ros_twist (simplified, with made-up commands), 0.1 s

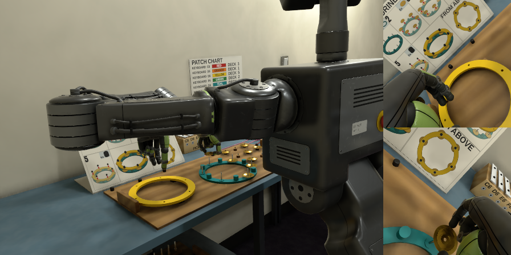R 570 -25 58, 0 -2 -100, 98 22 0, 23, tips 17 20 107, 16 73 108, 7 44 68, -10 41 60, -22 40 54. L 402 268 140, 0 0 -100, -100 0 0, 37, tips 15 -21 124, 24 -73 125, 7 -73 125, -10 -40 66, -21 -39 60. Base. Camera -398 610 439, 84 -49 -22, -51 -86 -7

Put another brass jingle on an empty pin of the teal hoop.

right_twist: {linear: {x: -0.001, y: 0.005, z: 0.006}, angular: {x: 0.00, y: 0.00, z: 0.00}}
right_gripper: {position: 0.009}
right_thumb: {thumb_x: 0.000, thumb_y: 0.000, thumb_z: 0.000}
right_index: {index_x: 0.000, index_y: 0.000, index_z: 0.000}
right_middle: {middle_x: 0.000, middle_y: 0.000, middle_z: 0.000}
right_ring: {ring_x: 0.000, ring_y: 0.000, ring_z: 0.000}
right_little: {little_x: 0.000, little_y: 0.000, little_z: 0.000}
left_twist: {linear: {x: 0.000, y: 0.000, z: 0.000}, angular: {x: 0.00, y: 0.00, z: 0.00}}
left_gripper: {position: 0.038}
left_thumb: {thumb_x: 0.000, thumb_y: 0.000, thumb_z: 0.000}
left_index: {index_x: 0.000, index_y: 0.000, index_z: 0.000}
left_middle: {middle_x: 0.000, middle_y: 0.000, middle_z: 0.000}
left_ring: {ring_x: 0.000, ring_y: 0.000, ring_z: 0.000}
left_little: {little_x: 0.000, little_y: 0.000, little_z: 0.000}
cmd_vel: {linear: {x: 0.000, y: 0.000}, angular: {z: 0.00}}
